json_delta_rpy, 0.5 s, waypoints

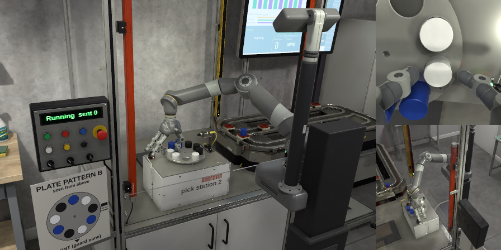R 644 358 1010, 0 0 -100, -8 100 0, 55, tips 0 -40 176, 30 117 163, 0 38 178, -30 123 158. Base. Camera -949 1052 1833, 83 -42 -36, -44 -90 3

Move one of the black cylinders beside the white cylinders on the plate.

{"arm": {"position": {"x": 0.1, "y": -0.8, "z": 16.3}, "grip": 0.37, "thumb": {"thumb_x": 0.0, "thumb_y": -0.3, "thumb_z": 0.1}, "index": {"index_x": 0.0, "index_y": 7.7, "index_z": -5.9}, "middle": {"middle_x": 0.0, "middle_y": 0.7, "middle_z": 0.3}, "ring": {"ring_x": 0.0, "ring_y": 1.4, "ring_z": -1.5}}}
